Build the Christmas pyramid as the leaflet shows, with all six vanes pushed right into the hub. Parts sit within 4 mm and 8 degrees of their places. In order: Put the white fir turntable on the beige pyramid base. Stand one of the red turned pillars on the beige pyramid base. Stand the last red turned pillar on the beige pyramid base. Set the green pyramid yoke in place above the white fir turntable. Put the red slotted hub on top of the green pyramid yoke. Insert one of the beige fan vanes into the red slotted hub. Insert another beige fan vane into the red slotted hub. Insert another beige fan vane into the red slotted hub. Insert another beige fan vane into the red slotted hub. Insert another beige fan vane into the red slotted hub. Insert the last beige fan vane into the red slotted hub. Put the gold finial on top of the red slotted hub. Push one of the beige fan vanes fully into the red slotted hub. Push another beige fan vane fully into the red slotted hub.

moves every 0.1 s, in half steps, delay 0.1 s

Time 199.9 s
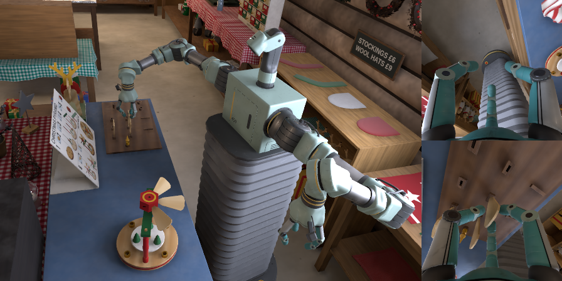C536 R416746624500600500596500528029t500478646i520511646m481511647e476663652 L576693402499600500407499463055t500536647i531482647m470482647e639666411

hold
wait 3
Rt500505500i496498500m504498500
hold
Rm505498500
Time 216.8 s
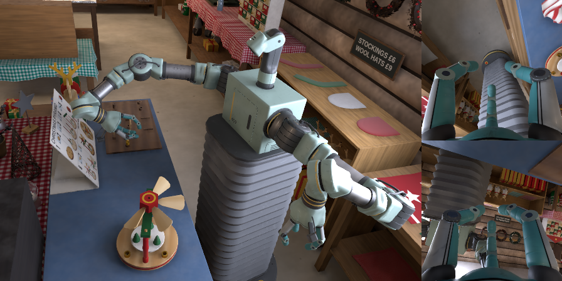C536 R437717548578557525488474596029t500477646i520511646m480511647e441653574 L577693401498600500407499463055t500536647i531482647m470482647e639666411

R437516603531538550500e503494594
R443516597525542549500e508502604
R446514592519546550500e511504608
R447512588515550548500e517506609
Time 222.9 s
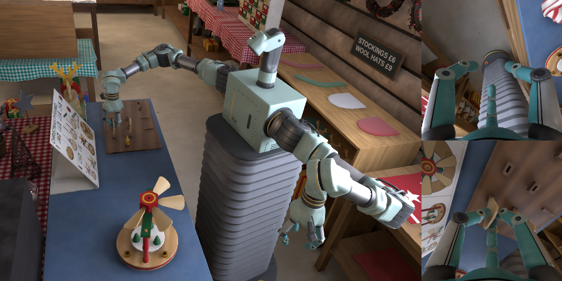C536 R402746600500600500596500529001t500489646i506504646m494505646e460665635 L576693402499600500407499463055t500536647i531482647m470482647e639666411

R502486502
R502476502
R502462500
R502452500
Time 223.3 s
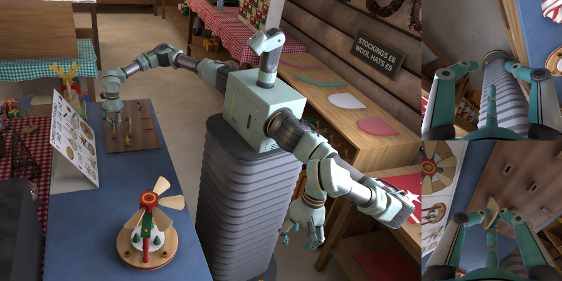C536 R403745600500600500596500529000t500490646i505504646m494504645e460664635 L576693402499600500407499463055t500536647i531482647m470482647e639666411

R502450500
R502454502
R502468502
hold
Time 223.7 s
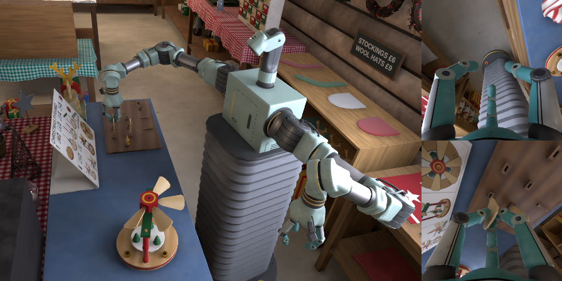C536 R403738600500600500596500529000t500490646i505504646m494504645e461662637 L576693402499600500407499463055t500536647i531482647m470482647e639666411

hold
hold
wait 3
R505484491496496501500
R511470476490490501500
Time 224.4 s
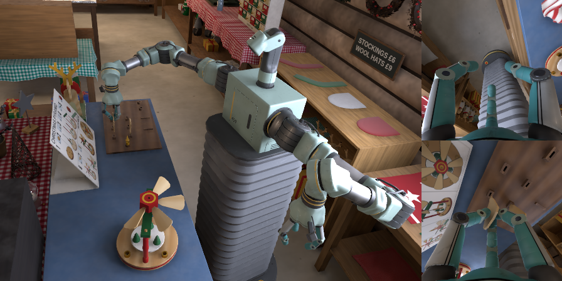C536 R403736600500600500596500529000t500490646i505504646m494504645e461661637 L576693402499600500407499463055t500536647i531482647m470482647e639666411

R519460449478478505500
R530458423469466508500
R537462404459456512500t500516491i482489487
R542466393456450514500
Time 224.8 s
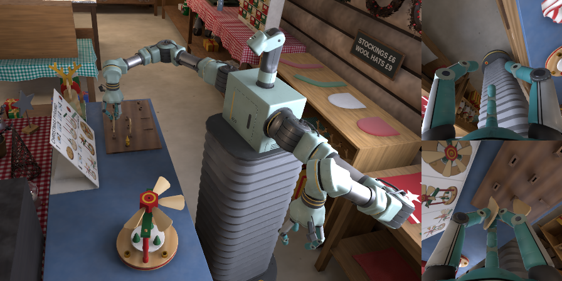C536 R404732593498600491593505537000t500490646i505504646m494504645e462661639 L576693402499600500407499463055t500536647i531482647m470482647e639666411

R543472387454448514500
R543476385454448514500e503508506
R543478385452446517500e498506500
R543480385452446517500
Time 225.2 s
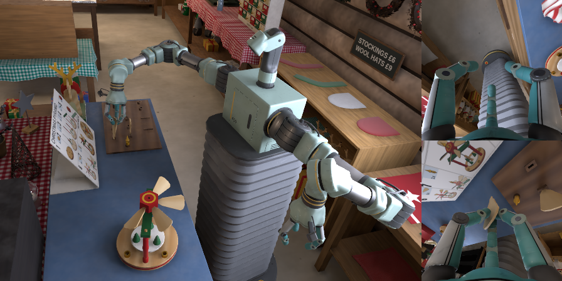C536 R410727575496595468579523558000t500490646i505504646m494504645e465662641 L577693402499600500407499463055t500536647i531482647m470482647e639666411

R543480387454446520500
R541480389454448520500
R541480389457448524500
R540480392457448524500
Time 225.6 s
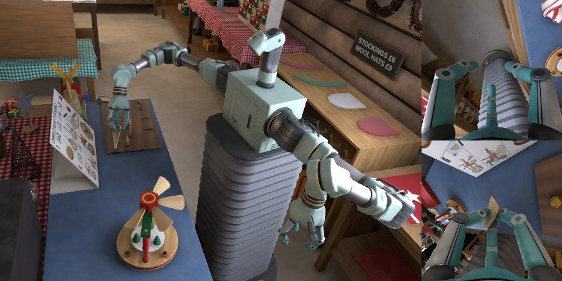C536 R417724557500584445556545569000t500490646i505504646m494504645e464663640 L576693401499600500407499463055t500536647i531482647m470482647e639666411

R540480392457448526500
R538482392457448528500
R538482392455448528500
R538482392456450530500
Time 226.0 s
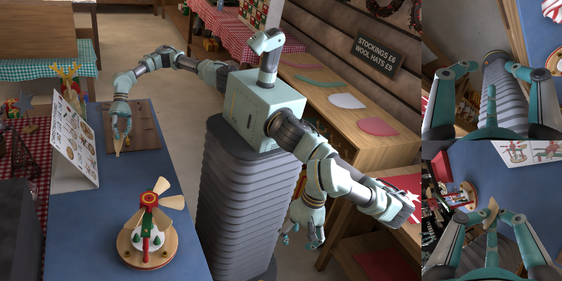C536 R423721539508570429529567569000t500490646i505504646m494504645e460667636 L576693401499600500407499463055t500536647i531482647m470482647e639666411

R538482392455450528500
R537482390453452529500
R539482390453452527500e465556424
R539482388451454527500
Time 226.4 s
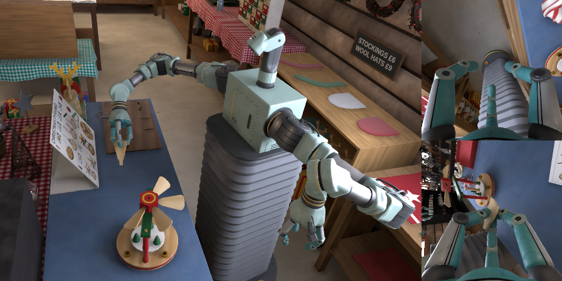C536 R428718521519554418500584555000t500490646i505504646m494504645e455674628 L576693401499600500407499463055t500536647i531482647m470482647e639666411

R541480385449456527500
R541482383447456525500
R540480381447456523500
R540482379447458523500
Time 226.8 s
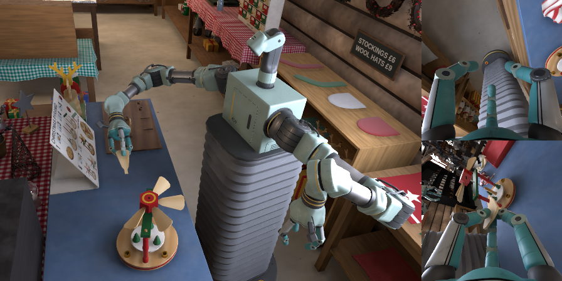C536 R434715503534535413476593528000t500490646i505504646m494504645e451684614 L576693401499600500407499463055t500536647i531482647m470482647e639666411

R542482379448460521500
R545484383450462521500
R548484391458468516500
R547488401463474513500
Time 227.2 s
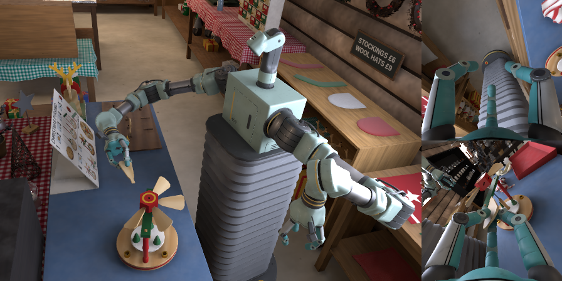C536 R441712484551517415462592495000t500490646i505504646m494504645e448695594 L576693401499600500407499463055t500536647i531482647m470482647e639666411

R540492422475482509500
R533494445
R520496471
hold
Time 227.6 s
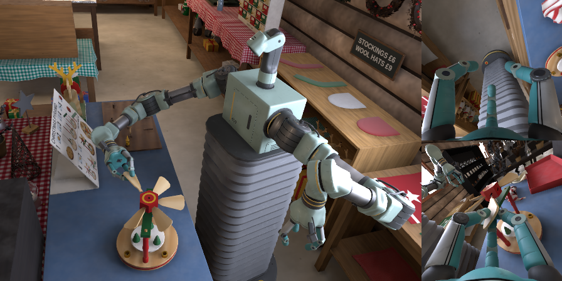C536 R447711470560507420458588476000t500490646i505504646m494504645e449700577 L577693401499600501407499463055t500536647i531482647m470482647e639666411

hold
hold
hold
hold
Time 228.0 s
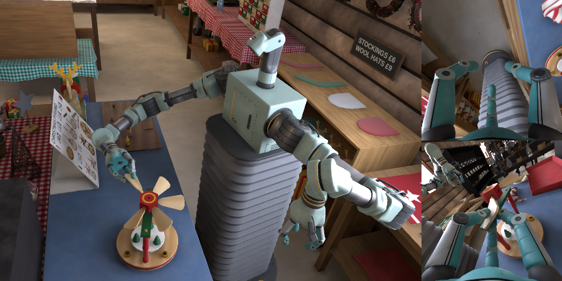C536 R449711468560506421458587475000t500490646i505504646m494504645e449700575 L577693401499600500407499463055t500536647i531482647m470482647e639666411

hold
hold
hold
R501496506
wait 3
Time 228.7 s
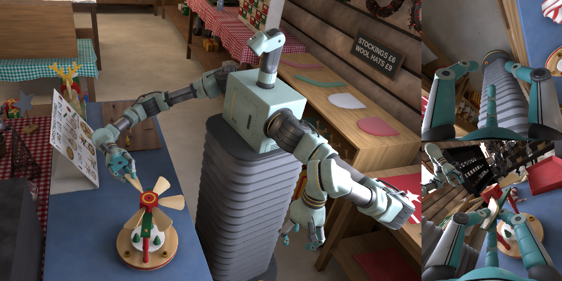C536 R449711468560507421458587475000t500490646i505504646m494504645e449700575 L577693401499600500407499463055t500536647i531482647m470482647e639666411

R502496500498498500500
R502496498498496500500
R503496494498494498500
R503498494500494498500
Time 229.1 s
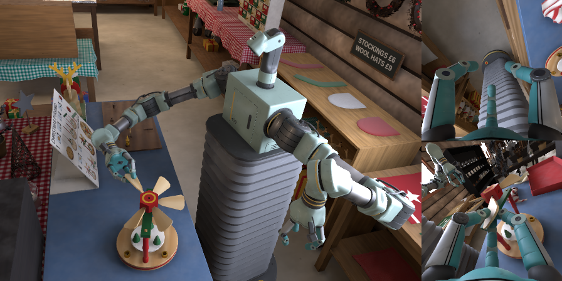C536 R449710468561506421458587474000t500490646i505504646m494504645e449700575 L577693401499600500407499463055t500536647i531482647m470482647e639666411

hold
R502498500
hold
hold
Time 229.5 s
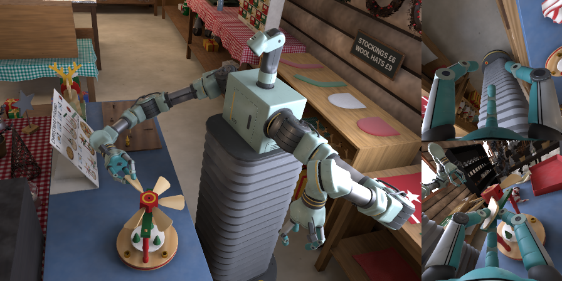C536 R449711467563506423460588473000t500490646i505504646m494504645e449700572 L577693401499600500407499463055t500536647i531482647m470482647e639666411

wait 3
R504498497
R507498495
R509498491
R511498490
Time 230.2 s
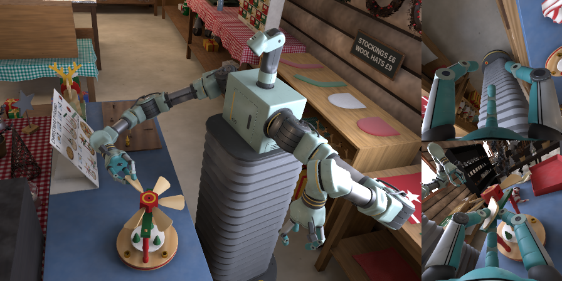C536 R449711466563506423460588473000t500490646i505504646m494504645e449700572 L577693401499600500407499463055t500536647i531482647m470482647e639666411

hold
hold
hold
hold
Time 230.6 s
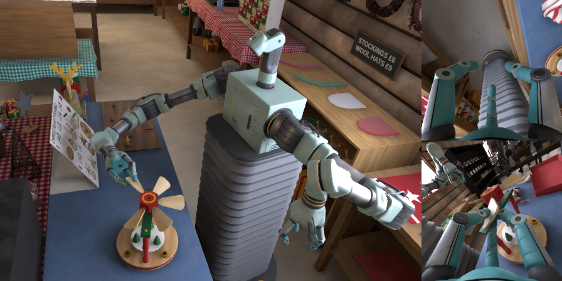C536 R450711464563506423460588473000t500490646i505504646m494504645e449700571 L577693401499600500407499463055t500536647i531482647m470482647e639666411

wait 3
R504498499
R508498497e499494492
R509498495
R509496495
